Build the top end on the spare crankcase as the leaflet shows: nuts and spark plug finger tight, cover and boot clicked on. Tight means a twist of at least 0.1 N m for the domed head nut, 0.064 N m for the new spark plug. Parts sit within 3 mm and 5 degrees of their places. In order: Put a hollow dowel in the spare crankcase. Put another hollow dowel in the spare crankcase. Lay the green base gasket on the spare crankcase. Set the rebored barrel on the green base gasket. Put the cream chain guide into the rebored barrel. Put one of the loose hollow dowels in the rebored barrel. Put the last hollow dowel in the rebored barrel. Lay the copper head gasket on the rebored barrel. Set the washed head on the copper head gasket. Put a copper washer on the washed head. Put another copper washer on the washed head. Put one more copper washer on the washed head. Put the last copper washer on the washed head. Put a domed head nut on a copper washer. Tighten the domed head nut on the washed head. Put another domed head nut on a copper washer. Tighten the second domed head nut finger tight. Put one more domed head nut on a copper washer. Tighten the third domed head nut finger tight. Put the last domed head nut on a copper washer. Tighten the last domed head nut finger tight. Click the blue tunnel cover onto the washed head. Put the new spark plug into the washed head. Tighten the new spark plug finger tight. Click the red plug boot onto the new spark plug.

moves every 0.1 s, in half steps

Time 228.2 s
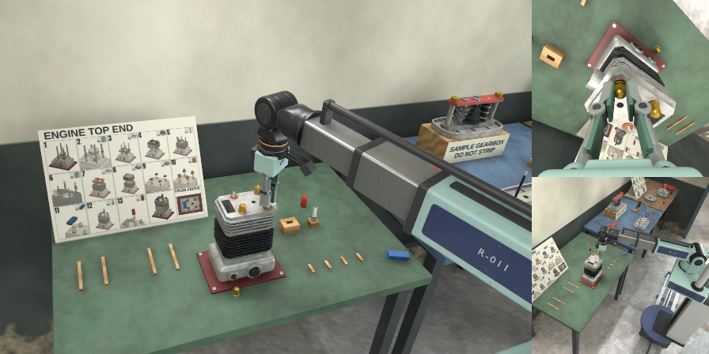C533 R511653471500600500444500417014e528598452

R497502501500520500500
hold
hold
hold
R499502502500500500514
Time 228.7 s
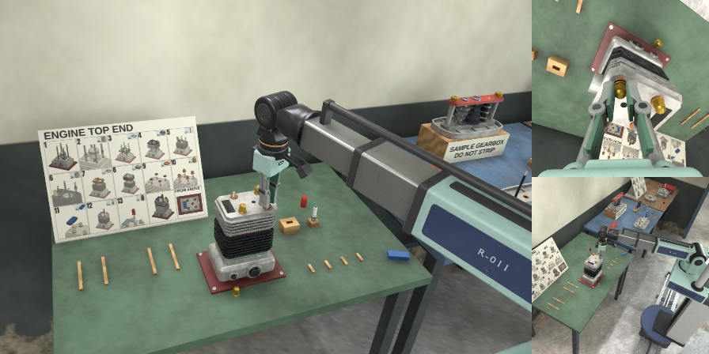C533 R511653471500600500436500423014e527598452

R499502502500500500508
hold
hold
R500500500500472500500
R500500500500426500500
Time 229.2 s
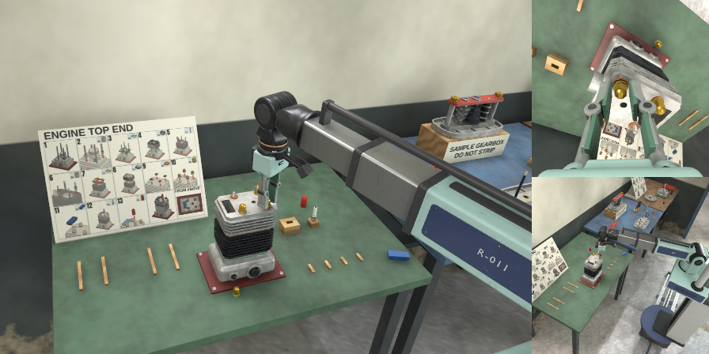C533 R511654471500600500442500418022e527598452

R500500500500384500500
R500500500500360500500
R500500500500352500500
R500500500500348500500
R501500498500348500500
